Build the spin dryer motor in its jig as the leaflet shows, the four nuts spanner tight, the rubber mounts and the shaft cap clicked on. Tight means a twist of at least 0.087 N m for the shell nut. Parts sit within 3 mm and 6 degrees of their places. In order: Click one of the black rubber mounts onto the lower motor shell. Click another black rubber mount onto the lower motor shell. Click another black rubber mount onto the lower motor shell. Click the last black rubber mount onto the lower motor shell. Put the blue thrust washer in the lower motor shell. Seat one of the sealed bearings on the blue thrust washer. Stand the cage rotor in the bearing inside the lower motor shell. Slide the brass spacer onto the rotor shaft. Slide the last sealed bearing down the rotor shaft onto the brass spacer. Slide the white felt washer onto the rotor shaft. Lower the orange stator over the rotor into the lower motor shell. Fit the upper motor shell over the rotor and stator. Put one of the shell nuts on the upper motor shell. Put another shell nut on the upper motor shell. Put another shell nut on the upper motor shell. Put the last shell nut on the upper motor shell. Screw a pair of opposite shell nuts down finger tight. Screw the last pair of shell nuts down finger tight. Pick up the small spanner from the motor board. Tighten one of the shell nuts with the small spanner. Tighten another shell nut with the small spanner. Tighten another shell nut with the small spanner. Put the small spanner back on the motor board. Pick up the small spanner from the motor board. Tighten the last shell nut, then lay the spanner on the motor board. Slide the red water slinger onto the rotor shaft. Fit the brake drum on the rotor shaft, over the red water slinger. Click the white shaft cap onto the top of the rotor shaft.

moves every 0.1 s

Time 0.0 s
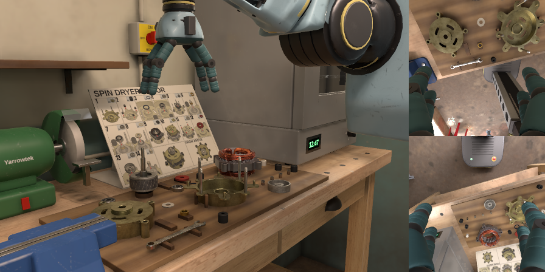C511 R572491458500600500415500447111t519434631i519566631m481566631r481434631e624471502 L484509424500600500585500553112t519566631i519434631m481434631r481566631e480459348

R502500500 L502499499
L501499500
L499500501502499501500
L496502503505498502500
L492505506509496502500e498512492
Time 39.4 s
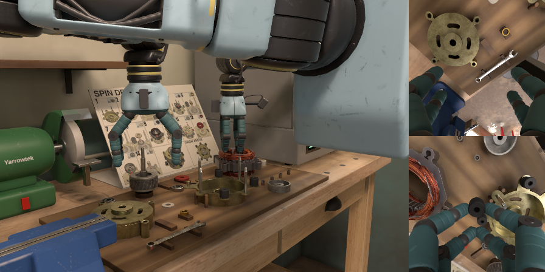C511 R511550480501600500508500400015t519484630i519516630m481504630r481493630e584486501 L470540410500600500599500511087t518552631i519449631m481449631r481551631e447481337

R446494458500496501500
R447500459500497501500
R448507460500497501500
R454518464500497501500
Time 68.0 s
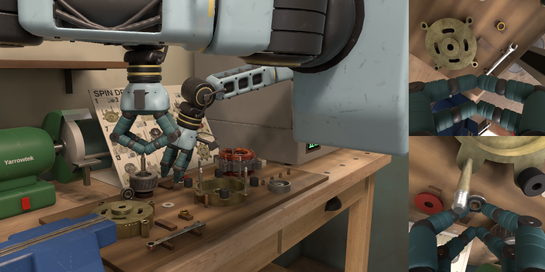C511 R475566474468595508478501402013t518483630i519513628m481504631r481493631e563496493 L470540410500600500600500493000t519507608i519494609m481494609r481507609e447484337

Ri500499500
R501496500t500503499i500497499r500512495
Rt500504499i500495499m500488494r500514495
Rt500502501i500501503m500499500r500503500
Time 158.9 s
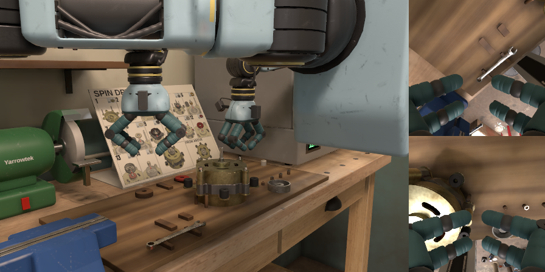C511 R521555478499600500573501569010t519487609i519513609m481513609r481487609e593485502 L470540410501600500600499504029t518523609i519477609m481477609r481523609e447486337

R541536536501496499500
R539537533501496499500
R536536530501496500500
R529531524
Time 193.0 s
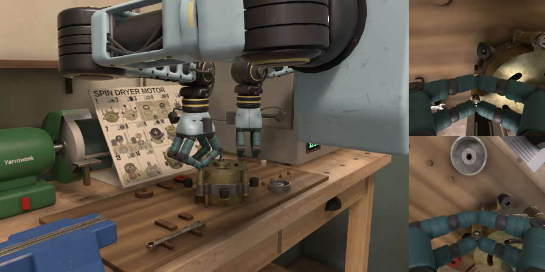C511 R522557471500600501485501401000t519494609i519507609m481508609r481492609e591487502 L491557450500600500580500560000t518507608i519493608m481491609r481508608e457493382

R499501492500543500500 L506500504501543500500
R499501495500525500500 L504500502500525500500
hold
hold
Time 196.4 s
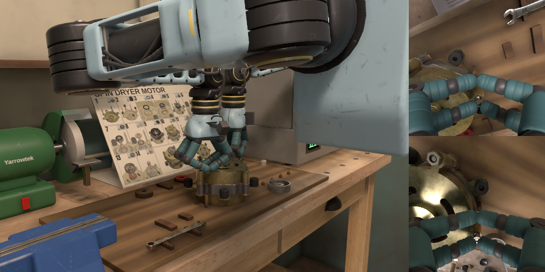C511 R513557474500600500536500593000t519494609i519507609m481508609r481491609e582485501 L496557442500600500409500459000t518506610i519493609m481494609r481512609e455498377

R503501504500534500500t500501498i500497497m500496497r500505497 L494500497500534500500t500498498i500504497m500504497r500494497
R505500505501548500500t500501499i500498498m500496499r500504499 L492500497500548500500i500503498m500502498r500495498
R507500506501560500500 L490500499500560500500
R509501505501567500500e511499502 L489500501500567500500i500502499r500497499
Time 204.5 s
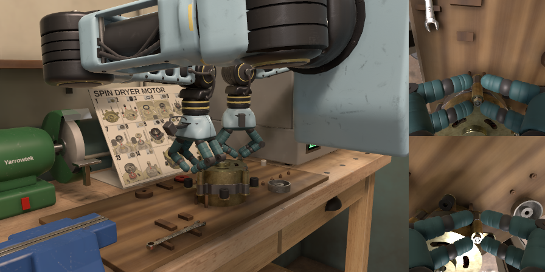C511 R517558477501600500598499520007t519489609i519512609m481512609r481488609e586486501 L491557442500600501416499555008t518512609i519488609m481488609r481512609e453495375

R490499494500426501500 L512500496500426500500
R492499491500426501500 L512500498500426500500
R494499490500431500500 L512500500500430500500
R497500492500451500500 L509499501500451499500
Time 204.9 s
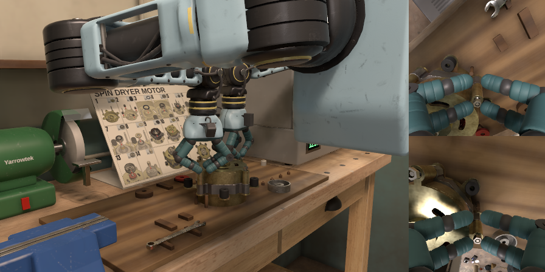C511 R513558474500600500548499588007t519489609i519512609m481512609r481488609e583485501 L495557441499600500404499471008t518512609i519488609m481488609r481512609e454497377

hold
R500500498 L501500499500492500500
L500500499
hold
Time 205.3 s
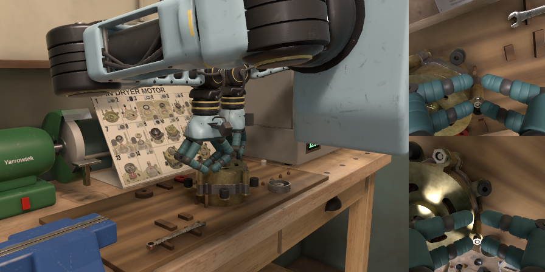C511 R513558473500600500527500596007t519489609i519512609m481512609r481488609e582485501 L496558442499600500413500450008t518512609i519488609m481488609r481512609e455498378

hold
Rt500499501
Rt500504500i500495500m500495500r500505500 Lt500495500i500505500m500505500r500495500
R501499499500503500500t500505500 L500499498500503500500
R501499500500507500500t500505500i500495500m500495500r500505500 L499499498500507500500t500495500i500505500m500505500
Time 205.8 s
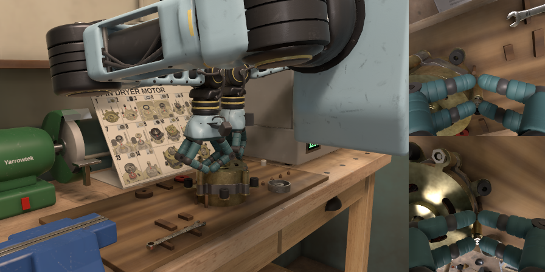C511 R513558473500600500529500596000t519492609i519508609m481510609r481491609e582485501 L496557442499600500412500452000t518508609i519492609m481492609r481509609e455498377

R501499501500513500500t500504500i500495500m500501500r500499500 L499500498500514500500t500496500i500505500m500505500r500502500
R502500502501521500500t500500499i500498498m500498498r500502498 L497500498500522500500t500499499i500501499m500502499r500498499
R504501504501536500500t500501498i500497497m500496497r500503497e504500501 L495501498500536500500t500498497i500504496m500504496r500495496
R505500506501550501500i500498498m500496499r500504499e506498501 L492501498500549500500t500500498i500501498m500501498r500497498
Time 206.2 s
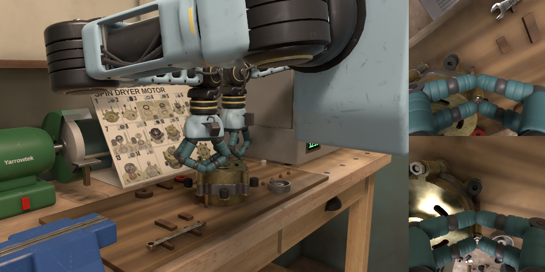C511 R514558475500600500556499583000t519493608i519506608m481509608r481492608e583486501 L495557441500600500402500481000t518506608i519494608m481493609r481510609e454497377

R507500506500561501500t500502499e508500501 L490500500500561500500
R509500505500567501500r500503499e509500501 L490500502500567500500m500501499
R511501503500570500500 L490500504500571501500
R512501501500572500500 L491500506500572501500
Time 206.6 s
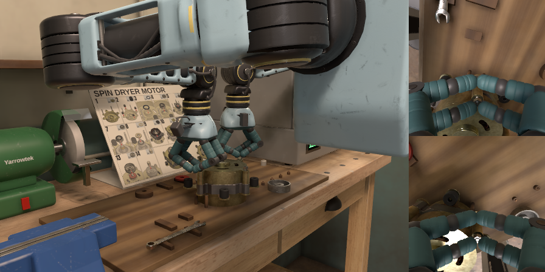C511 R517557477500600500598500518000t519494608i519506609m481509609r481492609e586485501 L491557442500600501418500557000t518507608i519493608m481492609r481509608e454496375

R512501499501572500500 L492500508500572501500
R512501496501572500500 L494500509500572501500r500498499
R511501494501572500500e505501500 L496500510500572501500
R510501492500572500500e503501500 L499500511500572501500
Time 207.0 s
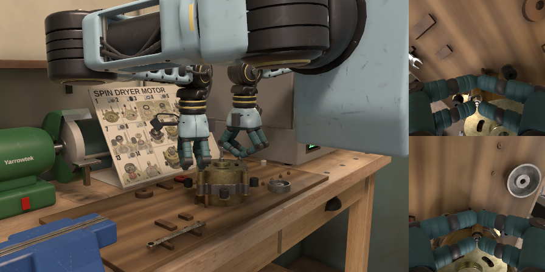C511 R521557476500600501577501437000t519494608i519506609m481509609r481491609e590486502 L489557445500600500490500599000t518507608i519493608m481492609r481509608e454494377

R508501490500572500500e502500500 L501500511500572500500
R506501489500572500500t500501499e499503500 L504500511500571500500
R503501488500572500500i500499499e496503500 L506500509500572500500
R501501488500568500500e494503500 L508500508501568500500
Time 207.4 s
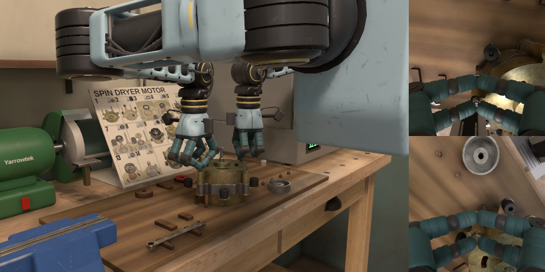C511 R522557472500600501502501400000t519494608i519507609m481509609r481491609e591487502 L490557449500600500568500573000t518507608i519493608m481491609r481508608e456493381

R500501490500556500500e494502500 L508500506501557500500
R499501492500541500500 L506500504501541500500
R500501495499523500500 L504500502500523501500
R500501497
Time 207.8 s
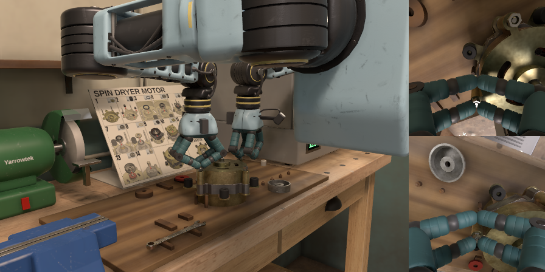C511 R522557470500600501457501410000t519494608i519507609m481508609r481491609e590487502 L492557450500600500594500534000t518507608i519493608m481491609r481508608e457492383

hold
L501500499501500500500i500501499m500503498
Lt500499499m500504498r500498499
R501501499
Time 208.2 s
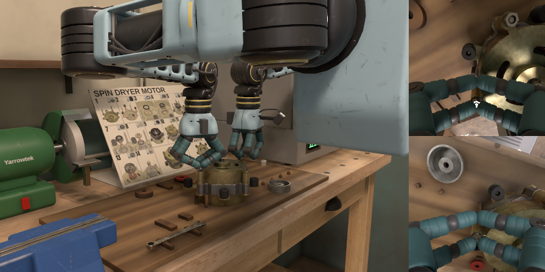C511 R522557470500600500456500410000t519494608i519507609m481508609r481491609e590487502 L492557451499600501594500533000t518507608i519493608m481491609r481508608e457492383

R501501499500497499500 L501500499500496500500m500503498
R502501501500485499500t500499500i500501499m500499499r500502499 L499500498500485500500t500501500i500499500m500502499r500500499
R502501504500469499500t500496500i500504500m500502499r500499499 L497500497500470500500t500503501i500497501m500499500r500502501
R502501507500450500500t500494501i500505501m500503500r500497500 L495500494500451500500t500505501i500495501m500497500r500504501
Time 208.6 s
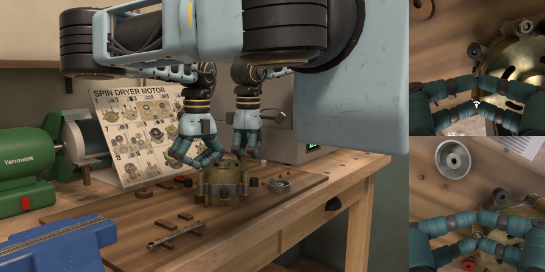C511 R522558471500600500476500403001t519491608i519509608m481509608r481491608e590487502 L491557450500600500585500552001t518509608i519492608m481491609r481509608e457492382

R501501509500437500500t500496501i500504501m500504501 L494500492500437499500
R499500510500430500500r500496501e501497501 L494500489500429500500m500497501
R496499510500427499500m500503501r500498501e498495500 L495500488500427500500e497501495
R494499509500427499500e496495500 L498500487500427500500m500499500
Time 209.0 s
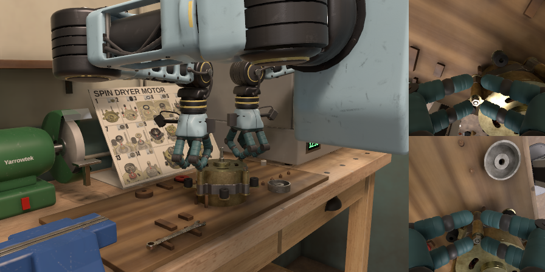C511 R522558475500600500555500417007t519488609i519512609m481512609r481488609e591486502 L489558447500600500519500598007t518512609i519488609m481488609r481512609e455493379

R492499507500426500500m500500499e492497499 L500500487501427500500
R490499505500426500500m500499500 L503500487501427500500m500501500
R489499503500426500500 L505500488500426500500
R489500500500427500500 L508500490500426499500
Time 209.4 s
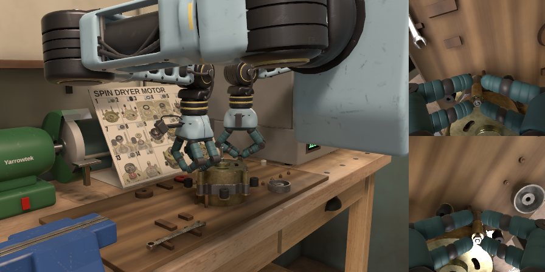C511 R518558477501600500599499490007t519488609i519512609m481512609r481488609e588486502 L490558443499600501437499577008t518512609i519488609m481488609r481512609e454494376

R489500498500427500500 L509499492500426499500
R490500495500427501500e487499498 L511499494500427499500
R491499493500427501500e488497498 L512500496500427499500
R492499491500427500500e488496498 L512500498500427499500
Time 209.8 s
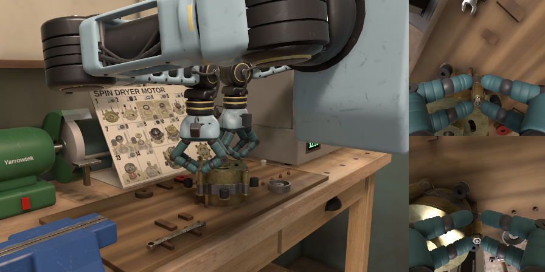C511 R514558475500600500572500570007t519488609i519512609m481512609r481488609e584485501 L494558441500600501400500501008t518512609i519488609m481488609r481512609e454496376

R494499490500432500500 L511500500500432500500
R496499493500453500500 L508500500500453500500
hold
hold
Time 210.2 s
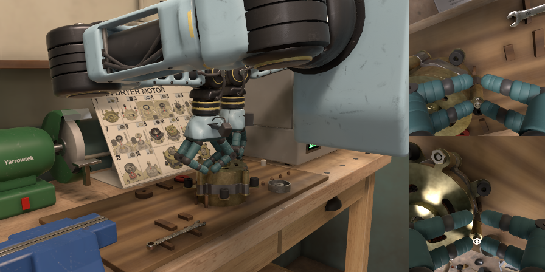C511 R513558474500600500528499596007t519488609i519512609m481512609r481488609e582485501 L496558442499600500413500451008t518512609i519488609m481488609r481512609e455499377

hold
L500499499
Rt500505500i500495500m500495500r500505500 Lt500495500i500505500m500505500r500495500
R501500499500503500500 L500499499500503500500
R501500500500507500500t500505500i500495500m500495500r500505500 L499499499500507500500t500495500i500505500m500505500r500495500
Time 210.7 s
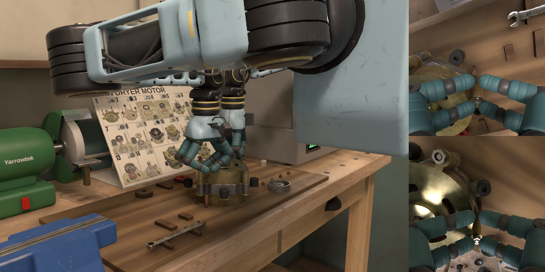C511 R513558474500600500528500596001t519492609i519509609m481509609r481490610e582485501 L496558442499600500413500451001t518509609i519491609m481491609r481510609e455498377

R502500501500513500500m500499500r500501500 L499500498500513500500t500496500i500505500m500500499r500501500
R502501502500521500500t500501499i500498498m500497498r500503498 L497500498500521500500t500499499i500502498m500502498r500497498
R504501504500536500500t500502498i500497497m500496497r500504497 L495501498500536500500t500498497i500504496m500505496r500495496
R506501505501550501500i500497498m500496498r500503498 L492500498500550500500t500500499i500501498m500502499r500497499
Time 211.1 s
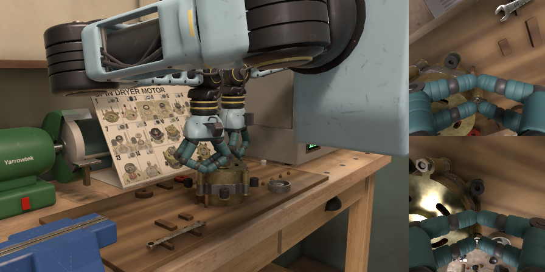C511 R513558475501600500549500587000t519494609i519507609m481508609r481492609e583485501 L495557441500600500404500473000t518507609i519494609m481492609r481509609e454498376

R508501506501562501500e510500502 L491500500500561500500i500500499e497490497
R510501505501568501500i500498499e510499501 L490500502500567501500r500498499e498492498
R511501503500571500500e510500501 L490500504500571501500e499492500
R512501501500572500500e509502501 L491500506500572501500
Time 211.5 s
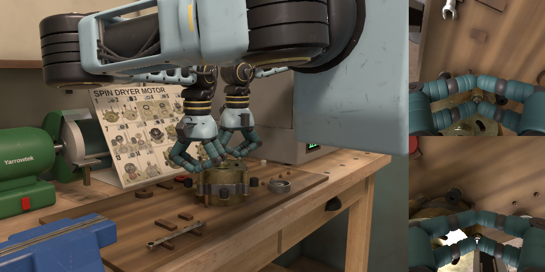C511 R516558477500600500596500528000t519494609i519507609m481508609r481492609e587485501 L491557442500600501412500547000t518507609i519493608m481492609r481509609e453495375

R512501498500573500500e509501501 L492500507500572501500t500498498i500505497m500506496r500494496
R512501496501573500500 L494500509500572501500t500495496i500508494m500509493r500491493
R511501493500573500500 L497500510500572501500t500495496i500508494m500510493r500490493
R509501491500572500500 L499500511500572501500t500499499i500502498m500505497r500495497
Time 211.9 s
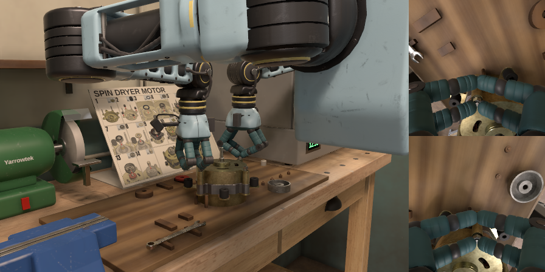C511 R520558476500600500584500446000t519494609i519507609m481508609r481492609e590486502 L489557445500600500479500598000t519506607i519495607m481492609r481509609e454493377

R507501490500572500500 L501500511500572501500t500502501i500499501m500502499r500498499
R505501489500572500500e498503500 L504500511500572501500i500498500
R503501488500573500500e495501499 L506501510500572500500t500501500i500499500
R501501488500569500500t500501500e493501500 L508501508500568500500m500503498
